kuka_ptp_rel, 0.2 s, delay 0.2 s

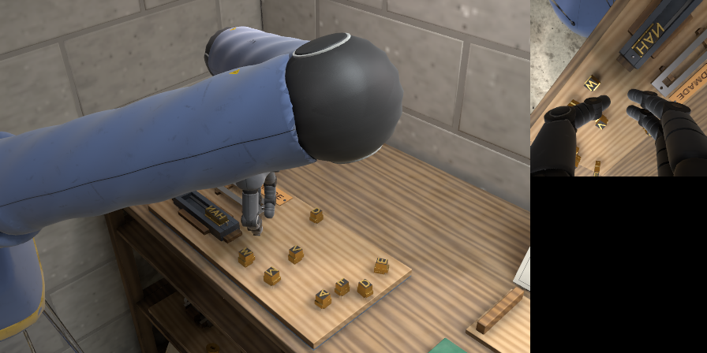R joints 115 39 -112 131 -70 8 128, 584 -138 91, 4 5 -100, 61 79 7, 27, tips 0 -25 177, 15 24 178, -15 25 179. Torso joints 580. Camera 225 -997 829, 33 75 -57, 90 -44 -6

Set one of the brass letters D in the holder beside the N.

PTP_REL {A1 0.75, A2 3.89, A3 -1.93, A4 -3.64, A5 -0.69, A6 1.40, A7 -11.61}
GRIP(26.7)
